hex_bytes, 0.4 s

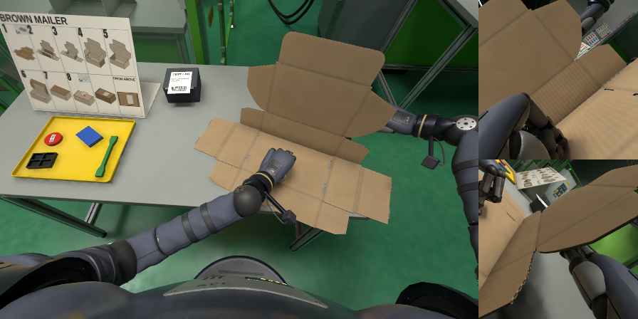R 368 508 422, -27 87 40, -80 -44 42, 28, tips 56 103 75, 27 143 97, 4 150 106, -17 145 97, -40 123 85. L 152 565 329, 37 80 47, -49 60 -63, 0, tips 21 -44 80, 17 -51 125, 6 -44 74, -10 -40 66, -22 -39 60. Camera 1374, 0 85 53, 100 0 0

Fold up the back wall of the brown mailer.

79E7F48358027E3822B5E7CA8147FE800800800800800800800800800800800800800800800800800800FFF800800800800800800800800800800800800800800800
